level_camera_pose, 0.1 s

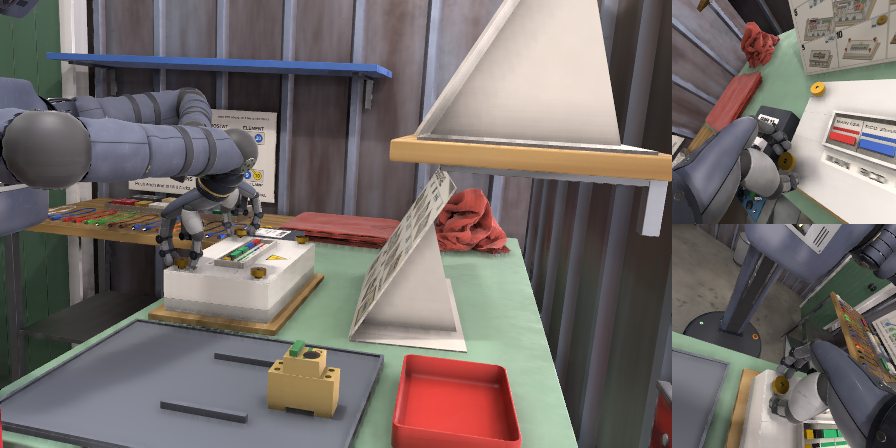R -253 269 978, 0 100 1, -85 0 53, 34, tips 15 23 124, 24 71 126, 6 71 125, -10 41 66, -21 39 59. L -195 269 1246, 0 100 -1, -78 0 -62, 34, tips 15 -22 125, 24 -71 125, 6 -71 125, -10 -40 66, -22 -39 59. Base. Camera 1192, 1 19 98, 100 -5 0
R437567495500600501415500553034t500500500i500500500m500500500r500500500l500500500 L451567561500600499422500438034t500500500i500500500m500500500r500500500l500500500 B500500500

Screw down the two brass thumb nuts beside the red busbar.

R437567495500600500400500508028t500505500i500494500m500495500 L451568561499600500459500409028t500494500i500505500m500505500r500500499l500501499
